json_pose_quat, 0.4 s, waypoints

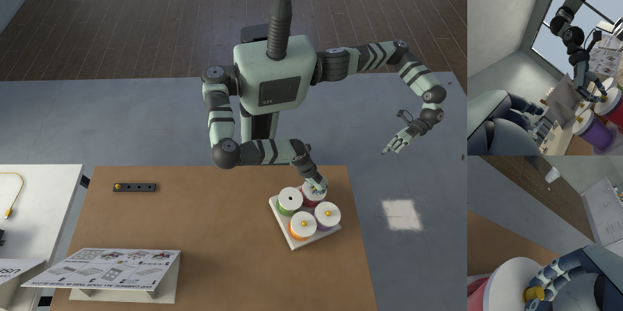R 417 103 165, 1 0 -100, 69 72 0, 7, tips 11 29 104, 20 51 106, 2 46 105, -11 43 103. L 356 375 257, 29 -55 -78, -37 69 -63, 61, tips 13 11 103, 13 -89 104, 6 -36 62, -8 -34 56. Base. Camera 734 -228 1106, -48 4 -87, 17 98 -5
{"right": {"position": [0.417, 0.103, 0.165], "rotation": [0.006, 0.372, 0.928, 0.000], "gripper": 0.007, "thumb": [0.011, 0.029, 0.104], "index": [0.020, 0.051, 0.106], "middle": [0.002, 0.046, 0.105], "ring": [-0.011, 0.043, 0.103]}, "left": {"position": [0.356, 0.375, 0.257], "rotation": [0.077, -0.228, 0.916, -0.322], "gripper": 0.061, "thumb": [0.013, 0.011, 0.103], "index": [0.013, -0.089, 0.104], "middle": [0.006, -0.036, 0.062], "ring": [-0.008, -0.034, 0.056]}, "base": [0.000, 0.000, 0.000]}

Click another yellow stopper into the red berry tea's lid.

{"right": {"position": [0.415, 0.098, 0.186], "rotation": [0.005, 0.376, 0.927, -0.003], "gripper": 0.016, "thumb": [0.013, 0.022, 0.104], "index": [0.018, 0.055, 0.106], "middle": [0.003, 0.054, 0.105], "ring": [-0.011, 0.049, 0.103]}, "left": {"position": [0.357, 0.376, 0.256], "gripper": 0.060, "thumb": [0.014, 0.010, 0.103]}}
